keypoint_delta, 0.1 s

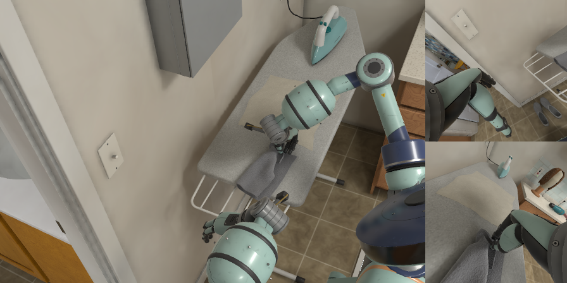R 134 1184 1031, -2 100 -2, 57 3 82, 0, tips 15 39 125, 21 51 126, 4 49 125, -13 47 122. L -35 1035 608, 0 100 0, 89 0 -46, 96, tips 15 12 123, 21 -106 124, 4 -106 125, -13 -107 122. Camera 2097, -6 74 67, 100 8 0

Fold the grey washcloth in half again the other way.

R503500502505500502500500505t504535482i498478489m501491495r500500500 L500500500
